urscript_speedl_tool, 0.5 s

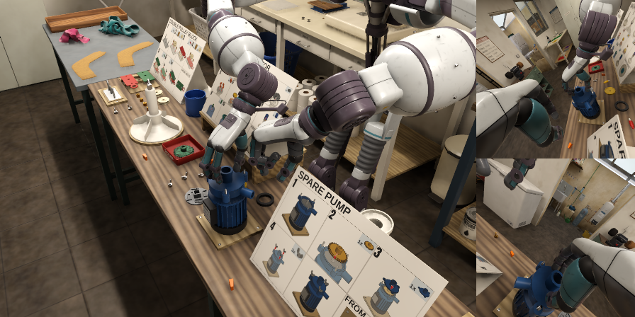R -46 672 862, -5 100 -4, -76 -7 -64, 49, tips 21 23 153, 34 93 155, 9 93 154. L 64 545 693, -8 100 4, 91 9 -41, 7, tips 22 -38 153, 24 -78 155, 8 -54 93. Base. Camera 879, -1 59 81, 100 2 0

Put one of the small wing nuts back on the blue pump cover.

speedl(in_tool([-0.008, 0.000, -0.051, 0.00, 0.00, 0.00]), a=5) # right
rq_move(150) # right
set_thumb([0.000, 0.000, 0.000]) # right
set_index([0.000, 0.000, 0.000]) # right
set_middle([0.000, 0.000, 0.000]) # right
speedl(in_tool([0.053, -0.068, 0.038, 0.00, 0.00, 0.00]), a=5) # left
rq_move(239) # left
set_thumb([0.000, 0.000, 0.000]) # left
set_index([0.000, 0.000, 0.000]) # left
set_middle([0.000, 0.000, 0.000]) # left
set_base([0.000, 0.000, 0.000])
